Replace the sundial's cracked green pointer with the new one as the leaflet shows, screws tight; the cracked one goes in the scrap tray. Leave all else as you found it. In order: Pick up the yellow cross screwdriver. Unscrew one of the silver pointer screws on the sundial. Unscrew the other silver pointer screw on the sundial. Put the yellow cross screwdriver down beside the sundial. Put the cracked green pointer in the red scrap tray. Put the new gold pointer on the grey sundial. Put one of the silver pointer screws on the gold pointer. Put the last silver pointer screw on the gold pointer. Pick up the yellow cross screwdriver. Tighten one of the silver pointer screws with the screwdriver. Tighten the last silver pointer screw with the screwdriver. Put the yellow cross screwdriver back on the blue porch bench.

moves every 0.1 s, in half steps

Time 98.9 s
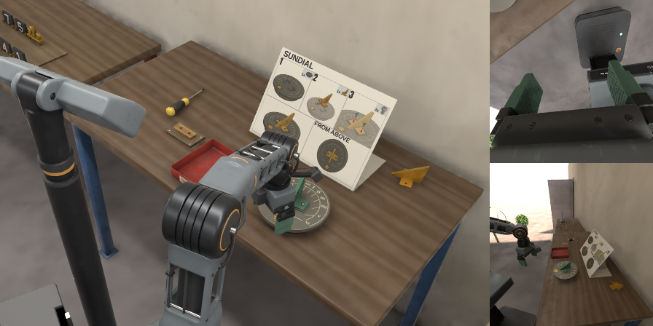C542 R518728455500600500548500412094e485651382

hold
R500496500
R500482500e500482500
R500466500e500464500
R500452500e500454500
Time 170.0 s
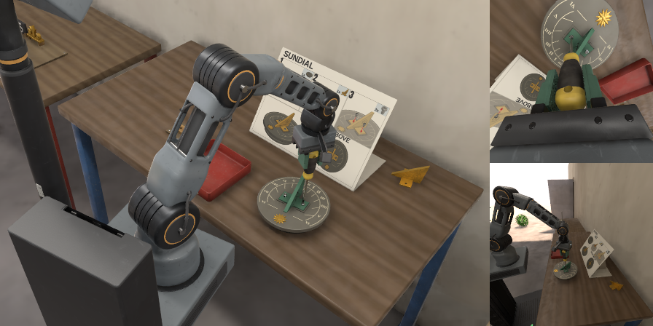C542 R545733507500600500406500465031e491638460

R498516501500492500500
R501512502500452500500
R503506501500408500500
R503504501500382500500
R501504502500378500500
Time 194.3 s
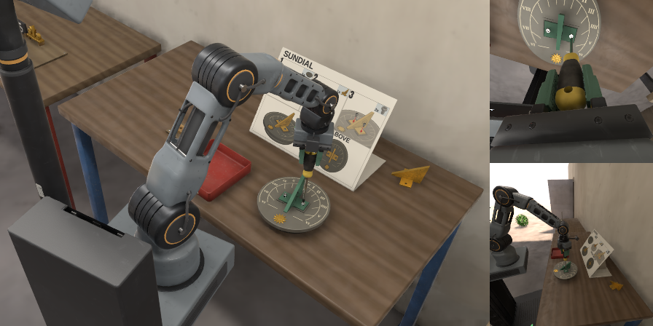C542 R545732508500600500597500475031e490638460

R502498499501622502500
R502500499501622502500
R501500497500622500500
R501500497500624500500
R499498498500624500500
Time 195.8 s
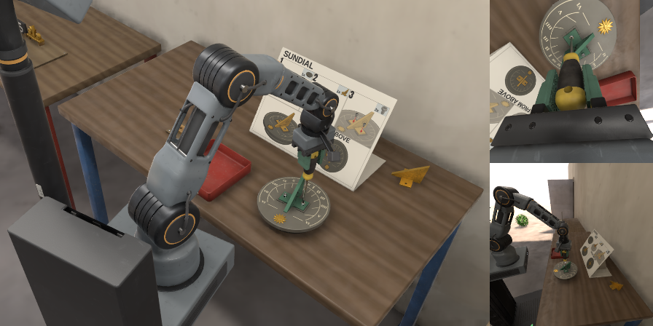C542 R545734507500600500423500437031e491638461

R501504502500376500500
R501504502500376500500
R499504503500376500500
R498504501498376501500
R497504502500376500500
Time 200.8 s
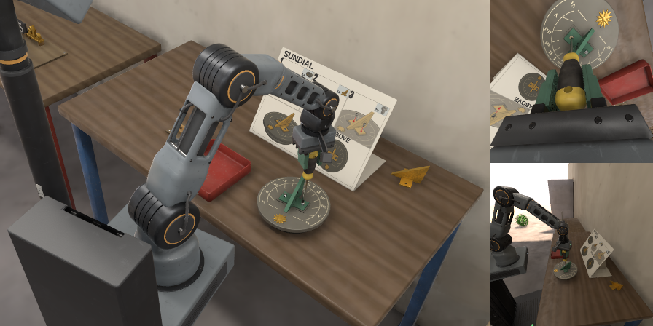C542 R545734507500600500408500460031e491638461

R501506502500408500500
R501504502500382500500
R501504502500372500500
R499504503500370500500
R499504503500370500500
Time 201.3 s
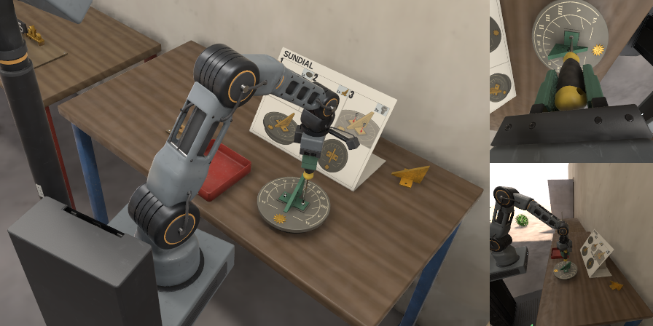C542 R545734508500600500486500401033e491638461

R499504503500370500500
R499504503500372500500
R499504503500374500500
R499504503500374500500
R498502501500372500500
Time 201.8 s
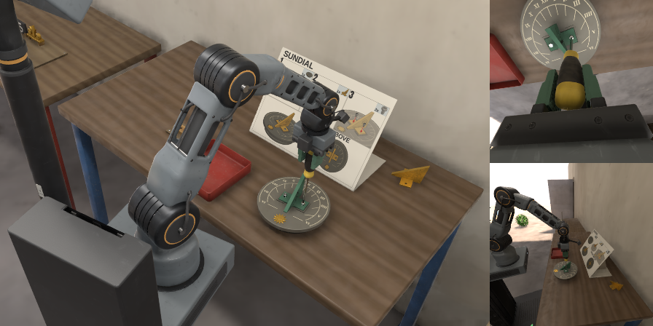C542 R545734508500600500582500442032e491638461

R497504499500370500500
R497504499500370500500
R497504499500372500500
R497504499500372500500
R497504499500372500500
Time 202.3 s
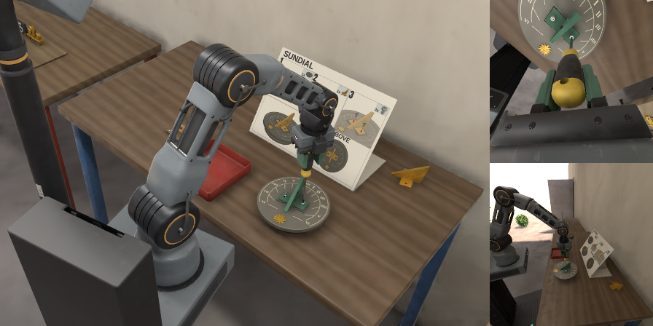C542 R544734508500600500593500538032e491638461

R497504499500374500500
R497504499500372500500
R498504497499370498500
R501502497499370498500
R501502497500370500500
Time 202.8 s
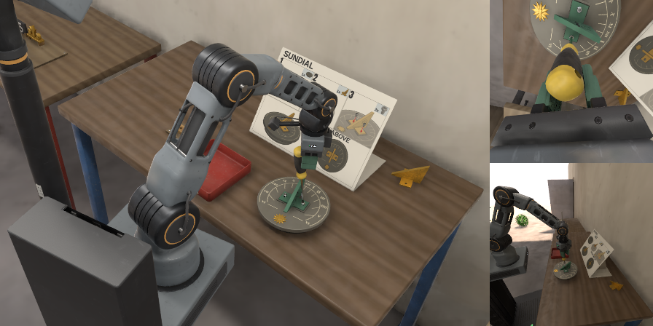C542 R544734508500600500509500600031e491638461

R501502497500382500500
R499502498500424500500
R499502498500468500500
hold
hold
R503494501
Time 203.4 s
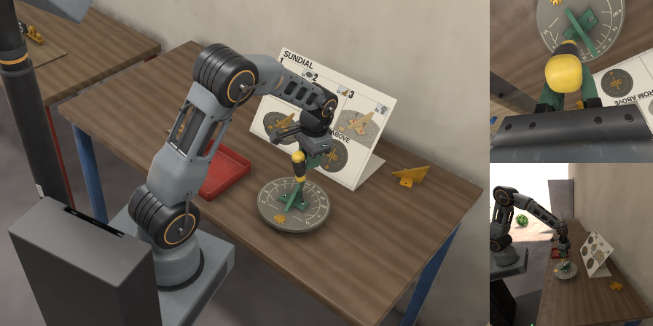C542 R544734508500600501454499589025e491638460

R505488504497506499500
R507486503497546499500
R502490499499592498500
R501498497500618500500
R501500497500622500500
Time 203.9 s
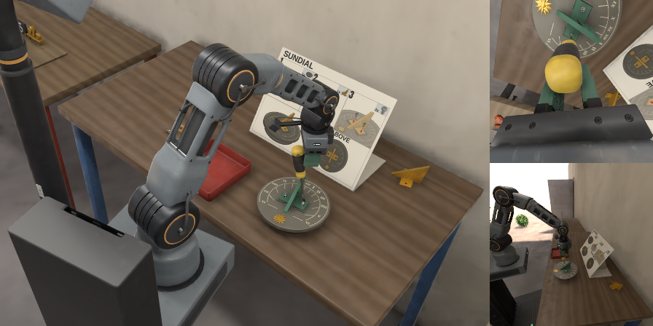C542 R545732508500600500507500600025e491638460

R501500497500622500500
R499500498500622500500
R499500498500622500500
R497498499500622500500
R497498499500622500500
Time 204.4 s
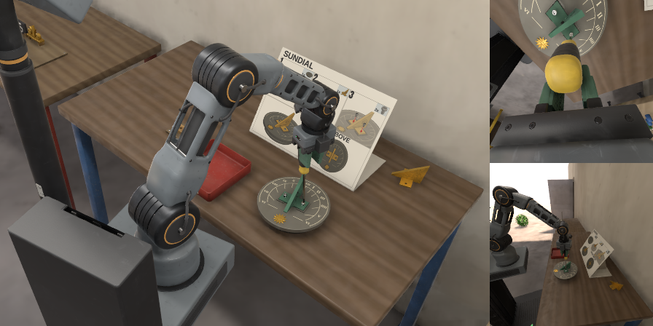C542 R545732507500600500587500549025e490638460

R497500499500622500500
R498500501501622502500
R498500501501622502500
R498498501500624500500
R497500502500624500500
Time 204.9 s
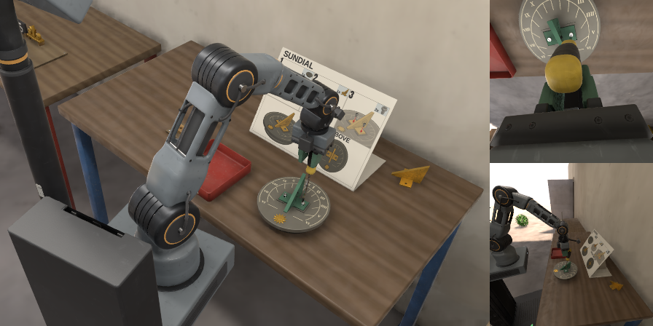C542 R544732507499600500584501445025e490637460

R497498502500622500500
R498500501500622500500
R501500502500622500500
R501500502500622500500
R501498502500622500500
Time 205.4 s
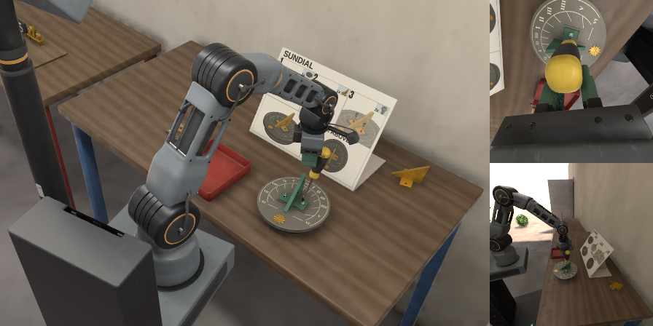C542 R544732508500600500489500401025e490638460

R501498502500622500500
R501500502500622500500
R501502502500614500500
R501508502500574500500
R500514500500522500500
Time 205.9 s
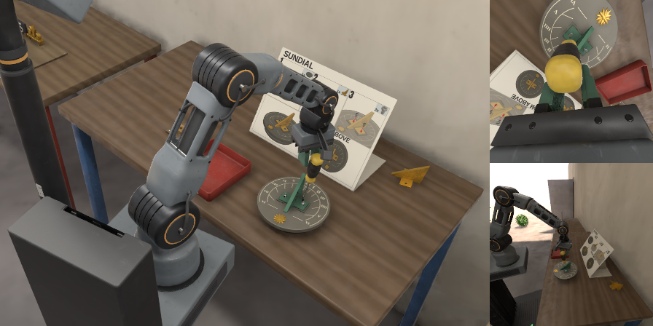C542 R544733508500600500407500463025e491638461

R499512498500456500500
R499510498500406500500
R499510498500382500500
R499510498500376500500
R499508498500374500500
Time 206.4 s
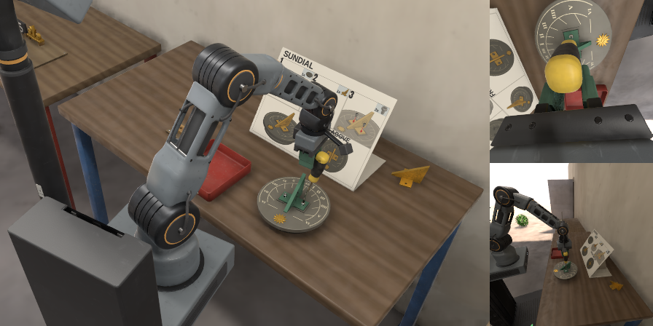C542 R544733508501600500457500410025e491638461

R499506498501376502500
R499506498499376503500
R498506497498376501500
R498504497498376501500
R498504497498376501500
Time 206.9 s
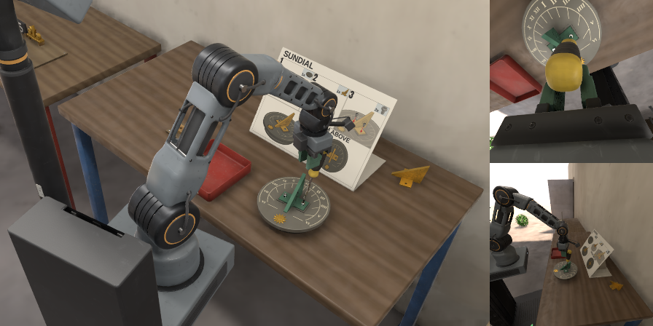C542 R544734507500600500560500420021e491638460

R502504499500376500500
R502504499500378500500
R503500498500378500500
R503500498500378500500
R503500501500378500500
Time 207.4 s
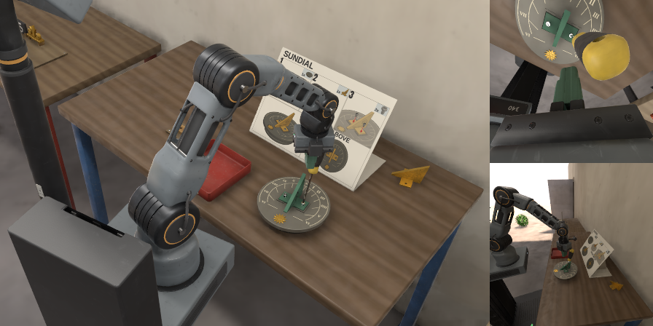C542 R545734507500600500598500518000e491638461

R501500502500378500500
R502500503500376500500
R502500503500378500500
R499498503500378500500
R499498503502378499500
